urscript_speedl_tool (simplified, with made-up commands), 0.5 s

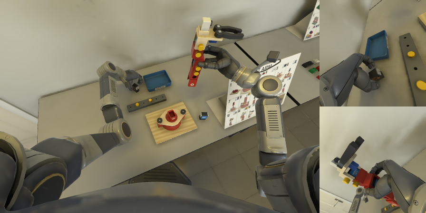R 147 344 394, -100 -1 5, 5 1 100, 42, tips 15 15 124, 24 72 125, 6 72 126, -10 43 56, -22 42 51. L -150 666 512, 1 100 1, -68 1 -73, 51, tips 15 -14 125, 24 -80 126, 7 -80 125, -10 -41 61, -21 -39 56. Base. Head 2 61. Camera 1439, 0 88 48, 100 0 0

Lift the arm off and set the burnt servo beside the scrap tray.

right: speedl(in_tool([0.000, 0.000, 0.000, 0.00, 0.00, 0.00]), a=5)
right: rq_move(182)
right: set_thumb([0.000, 0.000, 0.000])
right: set_index([0.000, 0.000, 0.000])
right: set_middle([0.000, 0.000, 0.000])
right: set_ring([0.000, 0.000, 0.000])
right: set_little([0.000, 0.000, 0.000])
left: speedl(in_tool([0.000, 0.001, -0.016, 0.00, 0.00, 0.00]), a=5)
left: rq_move(117)
left: set_thumb([0.000, 0.000, 0.000])
left: set_index([0.000, 0.000, 0.000])
left: set_middle([0.000, 0.000, 0.000])
left: set_ring([0.000, -0.001, 0.005])
left: set_little([0.000, 0.000, 0.003])
set_base([0.000, 0.000, 0.000])
set_head([0.00, 0.00])
